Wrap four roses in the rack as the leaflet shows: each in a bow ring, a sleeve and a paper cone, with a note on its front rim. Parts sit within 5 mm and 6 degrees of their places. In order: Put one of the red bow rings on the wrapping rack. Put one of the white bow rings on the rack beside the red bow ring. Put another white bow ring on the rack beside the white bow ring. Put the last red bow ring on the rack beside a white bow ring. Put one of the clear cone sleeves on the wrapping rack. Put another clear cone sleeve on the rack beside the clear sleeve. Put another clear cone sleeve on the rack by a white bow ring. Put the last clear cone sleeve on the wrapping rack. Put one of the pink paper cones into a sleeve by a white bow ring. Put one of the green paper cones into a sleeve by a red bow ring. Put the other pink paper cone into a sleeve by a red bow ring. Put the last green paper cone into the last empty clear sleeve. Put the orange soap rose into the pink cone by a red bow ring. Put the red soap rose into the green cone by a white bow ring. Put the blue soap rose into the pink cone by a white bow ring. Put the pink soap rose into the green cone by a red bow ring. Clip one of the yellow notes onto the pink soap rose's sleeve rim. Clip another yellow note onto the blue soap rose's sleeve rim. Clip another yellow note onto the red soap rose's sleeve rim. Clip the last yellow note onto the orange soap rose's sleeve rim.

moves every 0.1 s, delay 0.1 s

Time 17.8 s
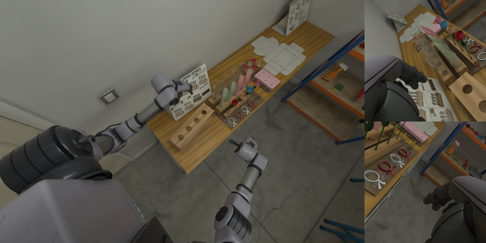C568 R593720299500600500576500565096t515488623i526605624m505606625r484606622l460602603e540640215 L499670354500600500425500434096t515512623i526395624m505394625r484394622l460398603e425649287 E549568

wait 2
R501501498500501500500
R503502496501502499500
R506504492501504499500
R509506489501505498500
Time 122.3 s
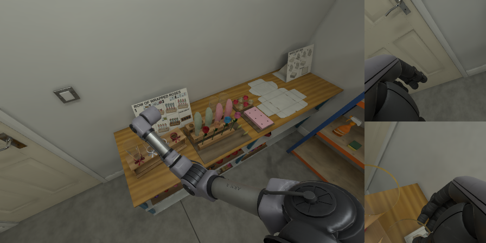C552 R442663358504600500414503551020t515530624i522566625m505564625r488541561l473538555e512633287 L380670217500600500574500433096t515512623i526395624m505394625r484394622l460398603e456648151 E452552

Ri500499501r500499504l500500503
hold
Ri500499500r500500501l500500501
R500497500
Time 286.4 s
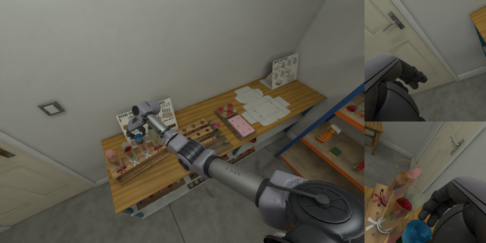C552 R435673361498600496401497486038t515519624i523573626m505572625r488541559l473539554e507620305 L377673221500600500573500431096t515512623i526395624m505394625r484394622l460398603e452651153 E452552

R500505500
R500505500
R500505500
R500505500
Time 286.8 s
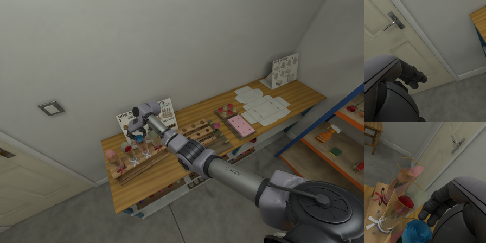C552 R435675361498600497401497486038t515519624i523573626m505572625r488541559l473539554e507619305 L377673221500600500573500431096t515512623i526395624m505394625r484394622l460398603e452651153 E452552

R500505500
R500505500
R500505500
R500505500
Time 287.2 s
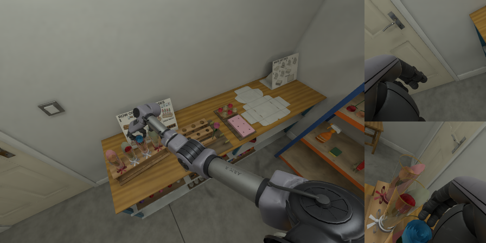C552 R435677361498600496401497486038t515519624i523573626m505572625r488541559l473539554e507619305 L377673221500600500573500431096t515512623i526395624m505394625r484394622l460398603e452651153 E452552

R500505500
R499505501
R500505500
R500504500
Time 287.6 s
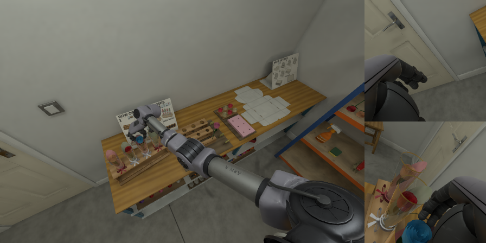C552 R435680361497600496401497486038t515519624i523573626m505572625r488541559l473539554e506618305 L377673221500600500573500431096t515512623i526395624m505394625r484394622l460398603e452651153 E452552

hold
hold
hold
Rt500503500i500498499m500499500
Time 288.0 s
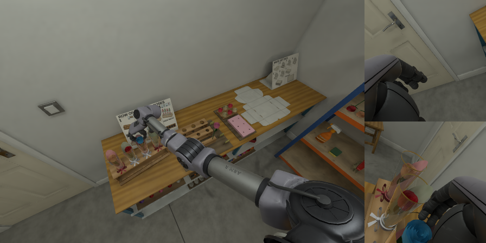C552 R435680361497600497401497486038t515519624i523573626m505572625r488541559l473539554e506618305 L377673221500600500573500431096t515512623i526395624m505394625r484394622l460398603e452651153 E452552

Rt501500500i500499500m500499500
Rt500499500i500501500m500501500
hold
Rt500499500i500501500m500502500
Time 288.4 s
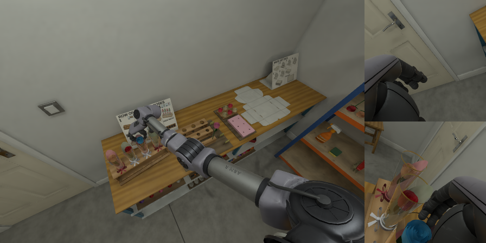C552 R435681361498600497401497486040t515518624i523574626m505572625r488541559l473539554e506618305 L377673221500600500573500431096t515512623i526395624m505394625r484394622l460398603e452651153 E452552

Rt500499500i500502500m500502500
Rt500497500i500503500m500504500
Ri500504500m500504500r500500501l500500501
hold
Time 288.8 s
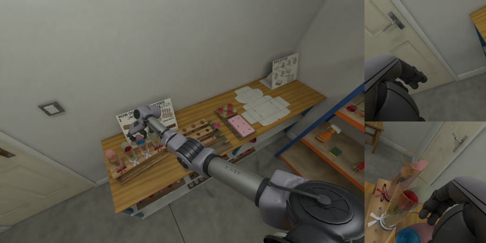C552 R435680361497600497401497486044t515517624i523576626m505576625r488541559l473539554e506618305 L377673221500600500573500431096t515512623i526395624m505394625r484394622l460398603e452651153 E452552

Rt500497500i500503500
Ri500503500
Rt499496500
Ri500503500m500502500
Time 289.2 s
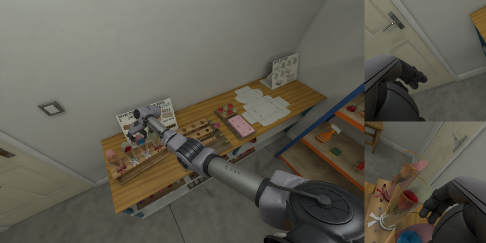C552 R435680361497600497401497486046t516517624i523578626m505577625r488541560l473539554e506618305 L377673221500600500573500431096t515512623i526395624m505394625r484394622l460398603e452651153 E452552

Rt499496500
hold
Rt500495500
Ri500503500
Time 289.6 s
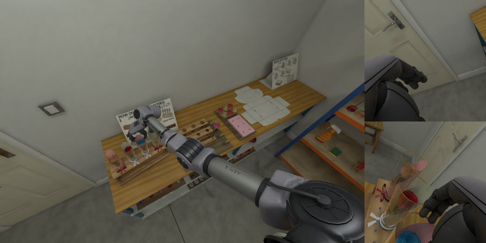C552 R435680361497600497401497486046t515516624i523578625m505578625r488541560l473539554e506618305 L377673221500600500573500431096t515512623i526395624m505394625r484394622l460398603e452651153 E452552

hold
hold
Rt500495501
Ri500504501
R500499500t500494501
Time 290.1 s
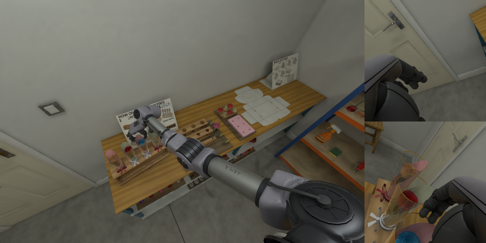C552 R435680361498600497401497486047t515516624i523578625m505577625r488541560l473539554e506618305 L377673221500600500573500431096t515512623i526395624m505394625r484394622l460398603e452651153 E452552

R500496500i500501500
R500492500t500501500i500500499m500500501r500499506l500499505
R500489500t500509499i500497499m500497499r500499505l500499504
R500488500r500500501l500500501
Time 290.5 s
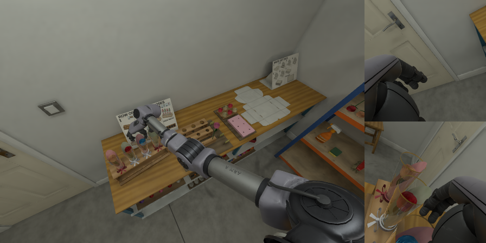C552 R435679361498600497401497486053t515511625i524581626m505578625r489541562l473538556e506618305 L377673221500600500573500431096t515512623i526395624m505394625r484394622l460398603e452651153 E452552

R500488500t500501500m500501500r500500502l500500501
R500488500i500499500m500502501
R500490500
R500494500t500499500l500500501
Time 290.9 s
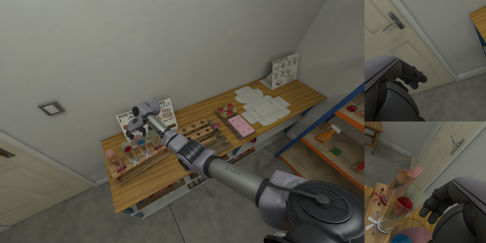C552 R435673361497600497401497486046t515517624i523578625m505578625r489540566l473538559e507620305 L377673221500600500573500431096t515512623i526395624m505394625r484394622l460398603e452651153 E452552

hold
hold
hold
hold
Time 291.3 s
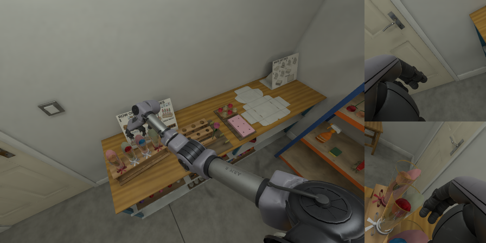C552 R435672361498600497401497486047t515516624i523578625m505578625r489540566l473538560e507620305 L377673221500600500573500431096t515512623i526395624m505394625r484394622l460398603e452651153 E452552

hold
hold
hold
R504497500t500498500i500502500m500502500
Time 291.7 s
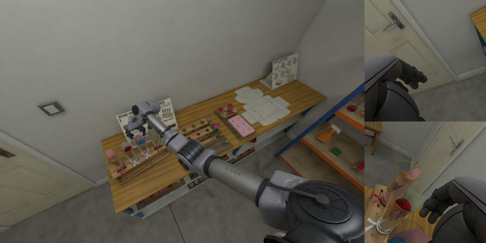C552 R435672361498600497401497486047t515516624i523578625m505578625r489540566l473538560e507620305 L377673221500600500573500431096t515512623i526395624m505394625r484394622l460398603e452651153 E452552

R508495501t500494500i501505500m500506500
R515497501500501500500t500494500i501506500m500506500
R521499502
R530500503500502499500
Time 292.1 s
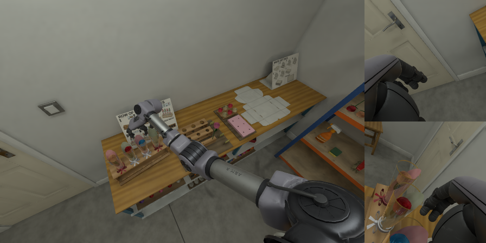C552 R438670361497600497401497486057t515511624i524583625m505583625r489540566l473538560e510623304 L377673221500600500573500431096t515512623i526395624m505394625r484394622l460398603e452651153 E452552

R536499505500503499500
R542499506500503500500
R546500506500502500500
R547500507500503500500
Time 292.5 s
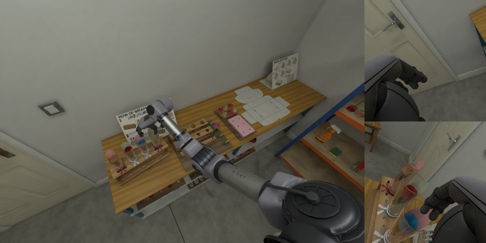C552 R453670363498600498401497490060t515510624i524584625m505584625r489540566l473538560e523633303 L377673221500600500573500431096t515512623i526395624m505394625r484394622l460398603e452651153 E452552

R545500506500503500500
R546501506500503500500
R546501507
R546502510500502499500
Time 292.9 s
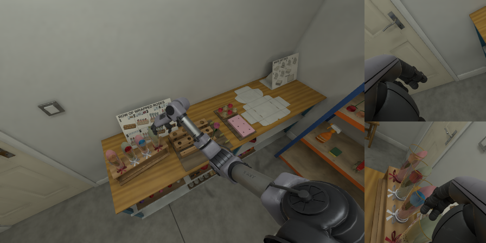C552 R473670365498600499400497494060t515510624i524584625m505584625r489540566l473538560e542639305 L377673221500600500573500431096t515512623i526395624m505394625r484394622l460398603e452651153 E452552

R543502512500502500500
R543504514
R542505515
R542505516
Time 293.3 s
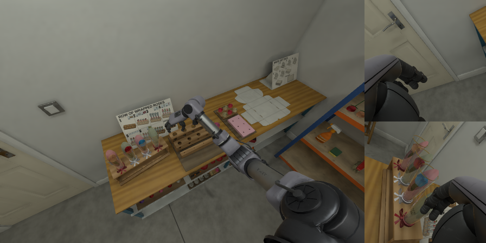C552 R492671369498600499400498497060t515510624i524584625m505584625r489540566l473538560e563637308 L377673221500600500573500431096t515512623i526395624m505394625r484394622l460398603e452651153 E452552

R541505517500501500500
R540505516
R541505516
R541505516
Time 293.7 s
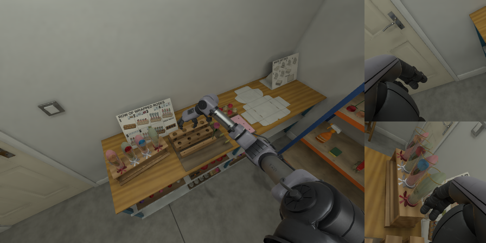C552 R510673376498600499400498497060t515510624i524584625m505584625r489540566l473538560e579630312 L377673221500600500573500431096t515512623i526395624m505394625r484394622l460398603e452651153 E452552

R541505517
R541505516500501499500
R541505515
R541505516
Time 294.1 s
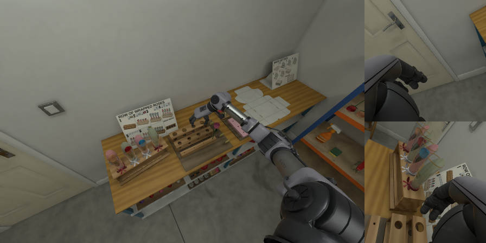C552 R530676383498600499400498498060t515510624i524584625m505584625r489540566l473538560e591620315 L377673221500600500573500431096t515512623i526395624m505394625r484394622l460398603e452651153 E452552

R541505517
R540504516
R539505516500501500500
R536507516
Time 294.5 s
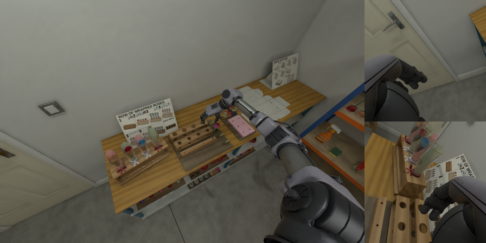C552 R546677389498600499400498498060t515510624i524584625m505584625r489540566l473538560e593616317 L377673221500600500573500431096t515512623i526395624m505394625r484394622l460398603e452651153 E452552

R532511514
R522515509
R512518505
R505517502
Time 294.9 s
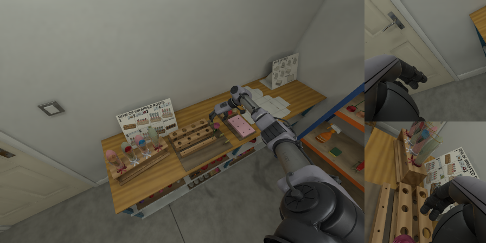C552 R560682394498600499400498499060t515510624i524584625m505584625r489540566l473538560e588614320 L377673221500600500573500431096t515512623i526395624m505394625r484394622l460398603e452651153 E452552

R501515501
R501515501
R500514500
R500512500
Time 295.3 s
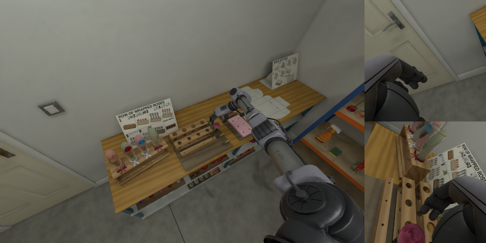C552 R561689395498600499400498499060t515510624i524584625m505584625r489540566l473538560e580614323 L377673221500600500573500431096t515512623i526395624m505394625r484394622l460398603e452651153 E452552

R500510500
R499505500
hold
hold
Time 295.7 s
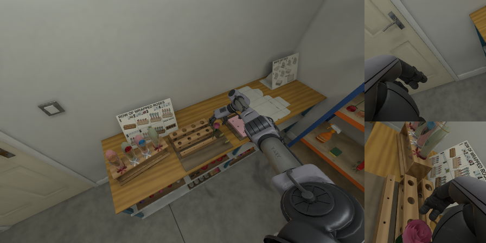C552 R561693395498600499400498499060t515510624i524584625m505584625r489540566l473538560e574613326 L377673221500600500573500431096t515512623i526395624m505394625r484394622l460398603e452651153 E452552

hold
Rt500503500i500498500m500498500
Rt500507500i499494500m500495500
Rt500510500i499491500m500491500
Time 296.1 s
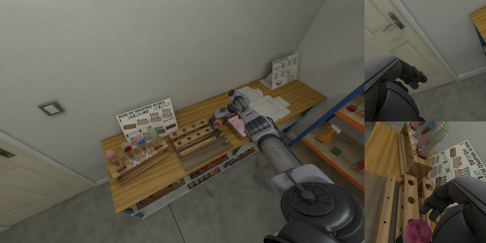C552 R561693394498600499400498499057t515511624i524583625m505583625r489540566l473538560e574613326 L377673221500600500573500431096t515512623i526395624m505394625r484394622l460398603e452651153 E452552

Rt500511500i499490500m500490500
Rt500510500i499490500m500489500
Rt500506500i499490500m500490500
Rt501502499i500500499m500500499r500500499l500500499
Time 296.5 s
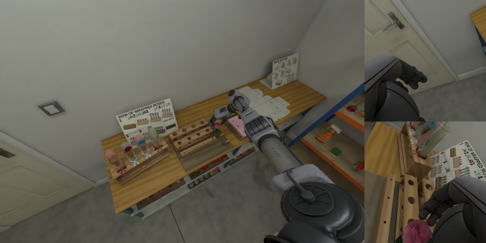C552 R561693395498600499400498499038t515520625i523573626m505572626r489540566l473538560e574613326 L377673221500600500573500431096t515512623i526395624m505394625r484394622l460398603e452651153 E452552

Rt501505498i500501499m500501498r500500497l500500497
hold
Rt500508499i500496500m500496499r500500497l500500498
Rt500506500i500495500r500500497l500500498
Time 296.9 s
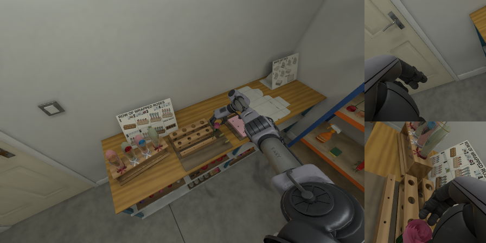C552 R561693394498600499400498499038t515521624i523574625m505574625r489540563l473538557e574613326 L377673221500600500573500431096t515512623i526395624m505394625r484394622l460398603e452651153 E452552

hold
Rr500501498l500501498
hold
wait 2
R500496501
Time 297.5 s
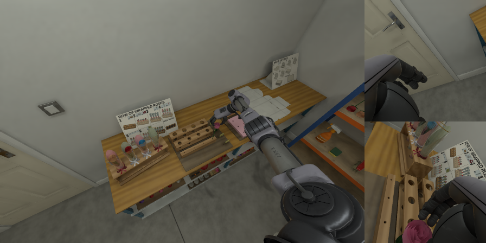C552 R561693394498600499400498499038t515520624i523573625m505573625r488541560l473539554e574613326 L377673221500600500573500431096t515512623i526395624m505394625r484394622l460398603e452651153 E452552

R500492500m500497500r500500499l500500499
R500489500
R500487499
R500483500
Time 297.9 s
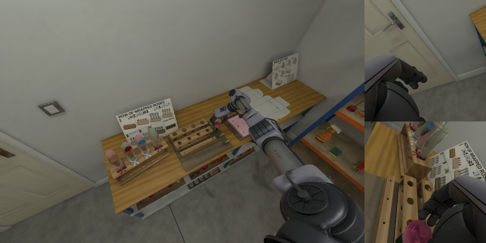C552 R561690394499600499400499499038t515520624i523573625m505573626r488541559l473539553e579615324 L378673221500600500573500431096t515512623i526395624m505394625r484394622l460398603e452651153 E452552

R501480499
R500476500
R500473500
R499470501
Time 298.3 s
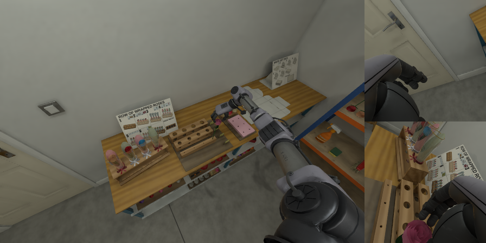C552 R561681394499600499400499499038t515520624i523573625m505573626r488541559l473539553e588613321 L377673221500600500573500431096t515512623i526395624m505394625r484394622l460398603e452651153 E452552

R497468502
R493467505
R489467507500499501500
R485467510
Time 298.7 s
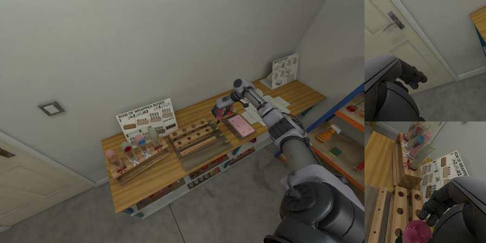C552 R559668396499600499400499499038t515520624i523573625m505573626r488541559l473539553e595608321 L377673221500600500573500431096t515512623i526395624m505394625r484394622l460398603e452651153 E452552

R482466512500498500500
R480468512
R477469511500499500500
R475471508500499500500
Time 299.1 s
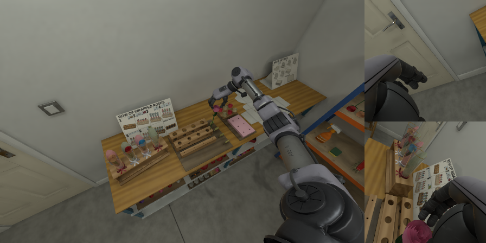C552 R552653400498600500400498497038t515520624i523573625m505573626r488541559l473539553e588605325 L377673221500600500573500431096t515512623i526395624m505394625r484394622l460398603e452651153 E452552

R471472504500498500500
R467475497
R463479492
R462483488499499500500
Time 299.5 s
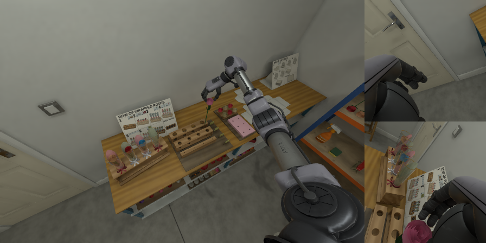C552 R538640402498600500400498495038t515520624i523573625m505573626r488541559l473539553e578606329 L377673221500600500573500431096t515512623i526395624m505394625r484394622l460398603e452651153 E452552

R460484485
R461484484500499500500
R461485484500499500500
R461485484500499500500
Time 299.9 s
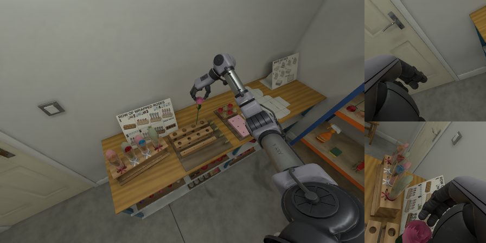C552 R523634397499600499400499494038t515520624i523573625m505573626r488541559l473539553e573608329 L377673221500600500573500431096t515512623i526395624m505394625r484394622l460398603e452651153 E452552

R461485484500499500500
R461485485500498500500
R460485486
R459484485
